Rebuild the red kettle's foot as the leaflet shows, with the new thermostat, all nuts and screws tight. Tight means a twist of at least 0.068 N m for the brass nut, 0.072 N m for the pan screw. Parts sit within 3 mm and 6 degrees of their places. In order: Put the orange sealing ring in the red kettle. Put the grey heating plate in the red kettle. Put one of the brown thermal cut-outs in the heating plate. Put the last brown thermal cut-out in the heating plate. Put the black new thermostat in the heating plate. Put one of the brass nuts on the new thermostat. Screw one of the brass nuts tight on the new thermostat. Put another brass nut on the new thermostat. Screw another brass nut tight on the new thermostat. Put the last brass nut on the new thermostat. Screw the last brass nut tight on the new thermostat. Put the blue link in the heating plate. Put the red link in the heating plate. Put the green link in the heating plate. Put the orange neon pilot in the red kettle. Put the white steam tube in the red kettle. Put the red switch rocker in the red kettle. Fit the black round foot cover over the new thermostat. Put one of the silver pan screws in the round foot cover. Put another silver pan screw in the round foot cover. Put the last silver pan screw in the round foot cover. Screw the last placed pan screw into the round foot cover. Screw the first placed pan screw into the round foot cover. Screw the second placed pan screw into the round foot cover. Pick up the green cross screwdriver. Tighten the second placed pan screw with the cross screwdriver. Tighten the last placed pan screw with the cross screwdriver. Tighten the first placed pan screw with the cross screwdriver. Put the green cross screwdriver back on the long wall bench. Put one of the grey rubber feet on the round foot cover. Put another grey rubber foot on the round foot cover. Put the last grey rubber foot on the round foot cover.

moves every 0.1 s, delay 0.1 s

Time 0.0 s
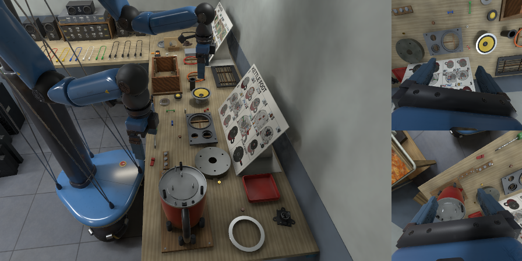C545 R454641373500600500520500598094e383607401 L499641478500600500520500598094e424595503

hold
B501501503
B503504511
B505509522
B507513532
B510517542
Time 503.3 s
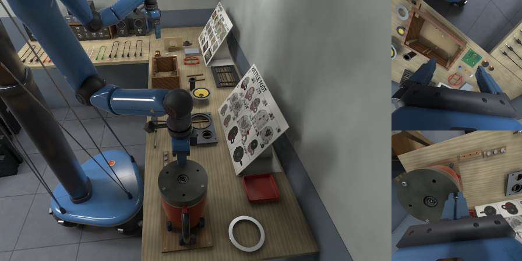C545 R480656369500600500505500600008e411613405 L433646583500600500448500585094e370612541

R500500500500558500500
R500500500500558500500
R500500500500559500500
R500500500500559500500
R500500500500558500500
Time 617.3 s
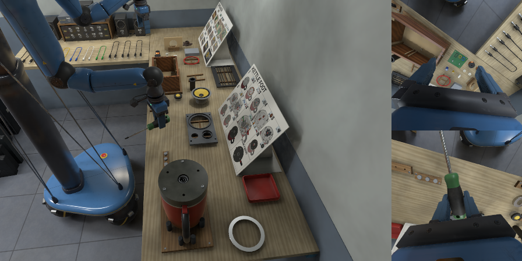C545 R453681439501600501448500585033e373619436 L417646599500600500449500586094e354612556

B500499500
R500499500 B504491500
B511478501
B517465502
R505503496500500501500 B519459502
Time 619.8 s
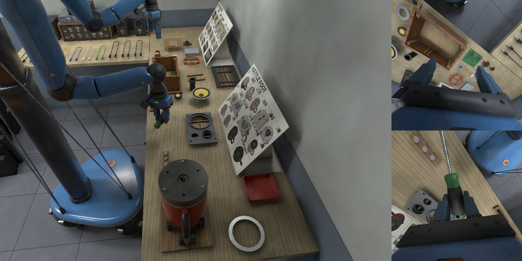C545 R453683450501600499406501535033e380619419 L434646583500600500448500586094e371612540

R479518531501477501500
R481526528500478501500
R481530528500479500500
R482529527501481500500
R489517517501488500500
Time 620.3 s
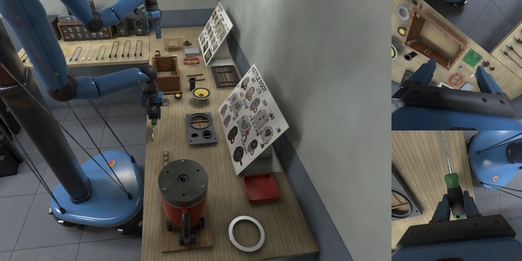C545 R442696467500600499400500494033e380619419 L434646583500600500448500586094e371612540

R496505506
hold
hold
hold
hold
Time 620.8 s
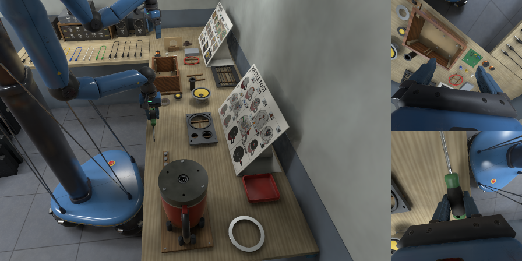C545 R440699470500600500401500487033e381619420 L434646583500600500448500586094e371612540

R501500500
R501500499
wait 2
R500499500
hold
R502499500
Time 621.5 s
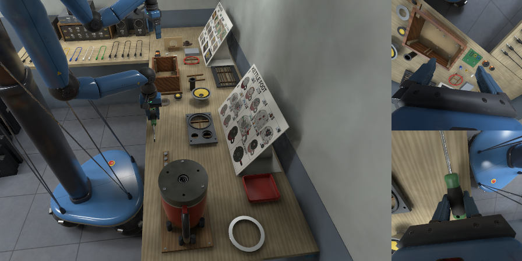C545 R440699469500600500401500487033e381619420 L434646583500600500448500586094e371612540

R505499499
R505505500499499500500
R502514502497499500500
R500519502
R500518501
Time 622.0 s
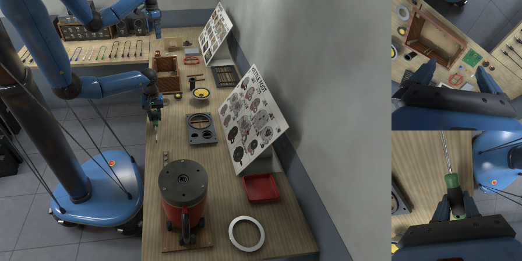C545 R442702470500600498401500486033e383619422 L434646583500600500448500586094e371612540

R500513499
R500505499
hold
hold
hold
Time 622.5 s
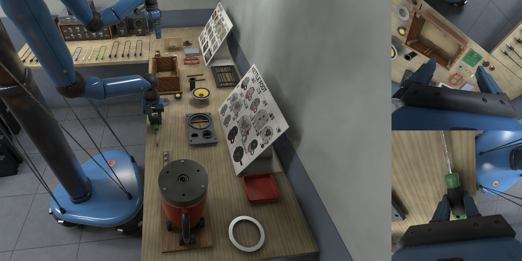C545 R442708470500600498401500486033e385619423 L434646583500600500448500586094e371612540

hold
R500502500
R500504500
R500504500
R500503500
hold
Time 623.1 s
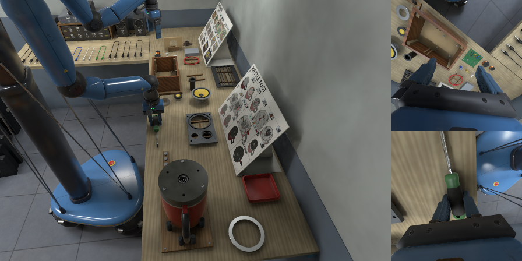C545 R442710470500600498401500486033e386619424 L434646583500600500448500586094e371612540

hold
hold
R499500500500500500515
R499500500500500500508
hold
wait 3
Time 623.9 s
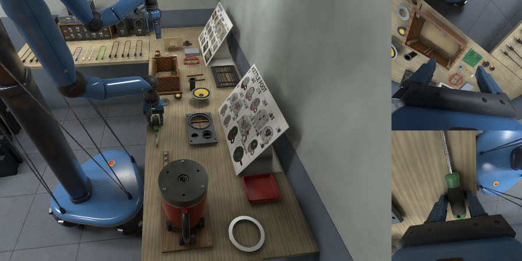C545 R442710470500600498401500486044e386619424 L434646583500600500448500586094e371612540

R500493499
R500482498
R501476498
R501477499502501500500
R499483500
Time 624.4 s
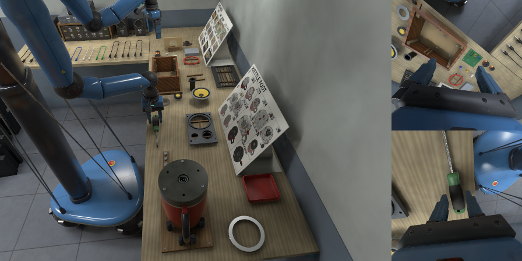C545 R442703469500600498401500486041e383619422 L434646583500600500448500586094e371612540

R500492500
hold
hold
hold
R504486485500502500486
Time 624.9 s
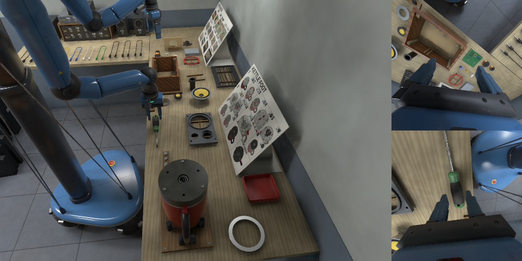C545 R442699469500600499401500487041e382619421 L434646583500600500448500586094e371612540

R509473469501504500500
R510475461500504500500
R511482458500505500500
R513491455500506500500
R514498453499506500500
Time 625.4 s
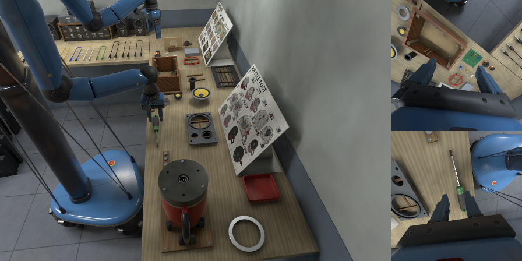C545 R446689453500600501400500493030e376619417 L434646583500600500448500586094e371612540

R515500453499506500500
R515500452499506500500
R515500451499506500500
R514502452499506500500
R513510455499506500500
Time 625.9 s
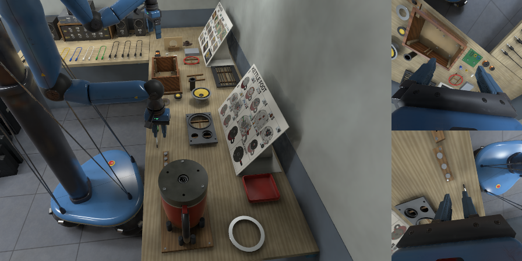C545 R454688427500600501400500505027e375619419 L434646583500600500448500586094e371612540

R512519460499505500500
R510526468499504500500
R507529476499503499500
R503519487
hold
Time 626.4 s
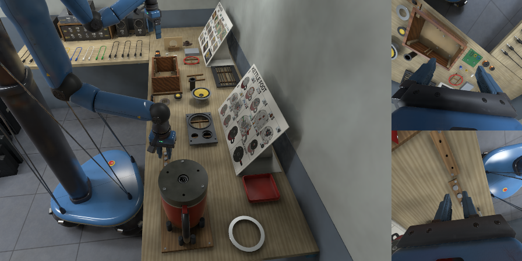C545 R460699408500600501401500514027e384619419 L434646583500600500448500586094e371612540

R499500500499500500500
hold
R500501500
R500509500
R500516500
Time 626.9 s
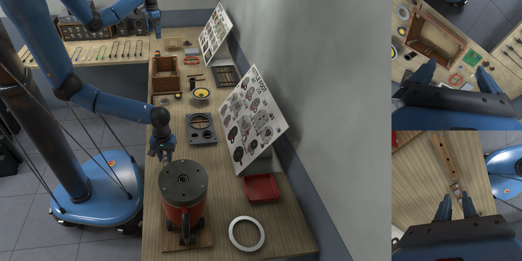C545 R460701407500600500401500514027e384619419 L434646583500600500448500586094e371612540

R500516500
R500512499
R500507500
hold
hold
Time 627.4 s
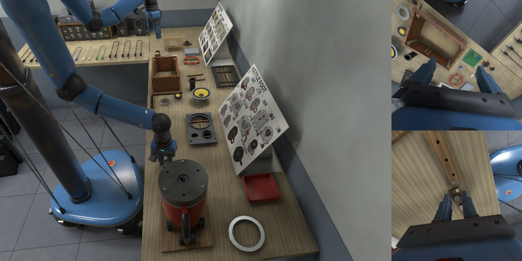C545 R460708407500600500401500514027e387619419 L434646583500600500448500586094e371612540

R500499500500500500473
hold
hold
hold
hold
hold
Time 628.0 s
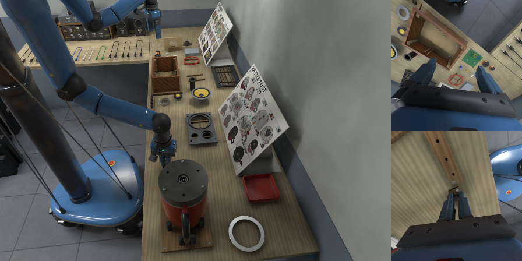C545 R460708407500600500401500514014e387619419 L434646583500600500448500586094e371612540

hold
hold
R502482496500501500500
R505463492500502500500
R509456485500503500500
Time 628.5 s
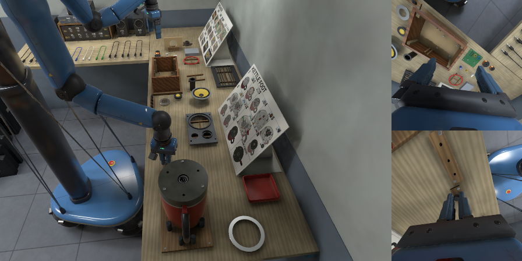C545 R461702406500600500401500515013e386619419 L434646583500600500448500586094e371612540

R513456479500504500500
R515457476500505501500
R516457475500505501500
R515456475500504501500
R513456476500504500500
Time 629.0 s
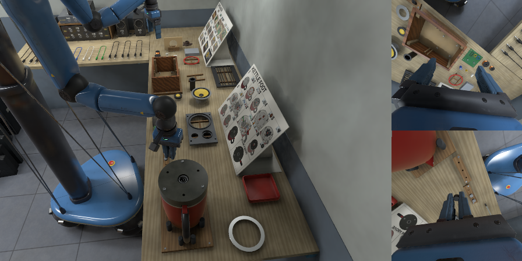C545 R468678394500600500403500523013e390619417 L434646583500600500448500586094e371612540

R512456476500505500500
R511456476500505501500
R511457475499505501500
R511461473499505500500
R512474466500507500500
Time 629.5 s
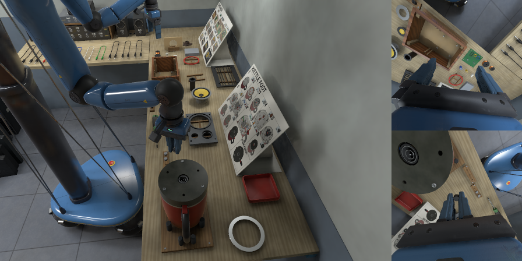C545 R475654380500600499405500532013e402616411 L434646583500600500448500586094e371612540

R513488458500509500500
R512496454500510500500
R510499453500510500500
R509499455499510500500
R507500458499510499500
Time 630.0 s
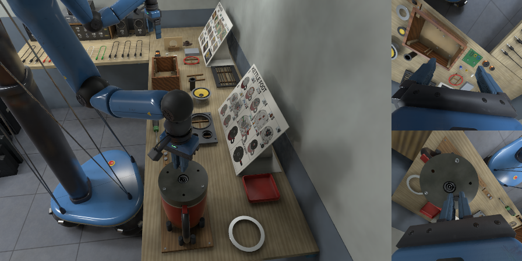C545 R481649356499600501412499548013e415610399 L434646583500600500448500586094e371612540

R505505462499510499500
R504509468499508500500
R503506482500505500500
hold
R500500500
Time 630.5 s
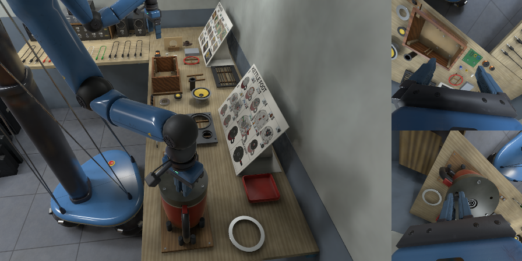C545 R483652340500600500420500560013e421604389 L434646583500600500448500586094e371612540

hold
hold
hold
hold
R499502499
R498504498
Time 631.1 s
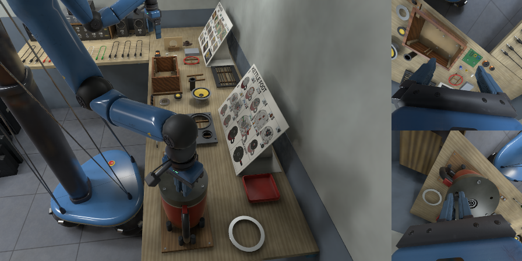C545 R483652340500600500420500560013e421604389 L434646583500600500448500586094e371612540

R499505499
R500505500
R500505500
R499505500
R499505500
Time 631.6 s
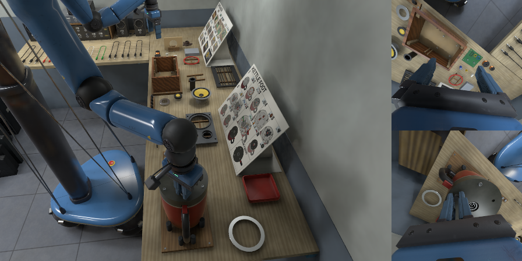C545 R483654340500600500420500560013e420604389 L434646583500600500448500586094e371612540

R499504500
hold
hold
R500500500
R500499500500500501515
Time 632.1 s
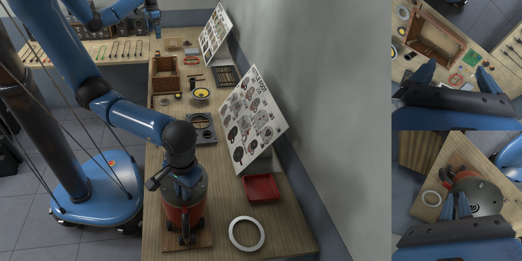C545 R483655340500600500420500560013e420604389 L434646583500600500448500586094e371612540

R500499500500500500506
R500499500500500500500
hold
hold
hold
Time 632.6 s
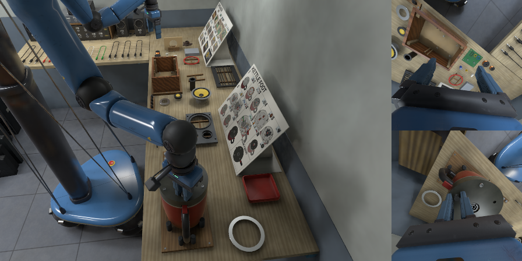C545 R483655340500600500420500560019e420604389 L434646583500600500448500586094e371612540

R500499500
R499491500
R499485500
R500489500
hold
R500499500
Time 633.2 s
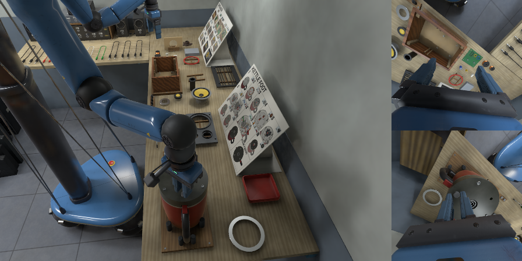C545 R483651340500600500420500560019e420604389 L434646583500600500448500586094e371612540

hold
R500499503500499500508
R499496516500496500500
R497494531500493500500
R495495540500491500500
R495498543500491500500
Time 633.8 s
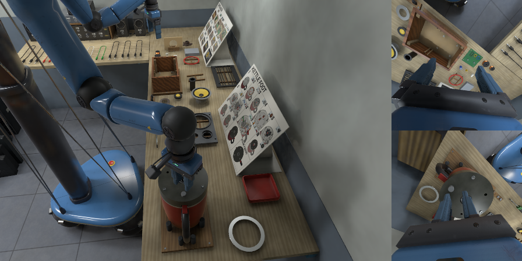C545 R482650347500600500416500555027e418607393 L434646582500600500448500586094e371612540

R494500544500491500500
R492501544500491500500
R490502545501491501500
R489505546501491501500
R489516541501492500500
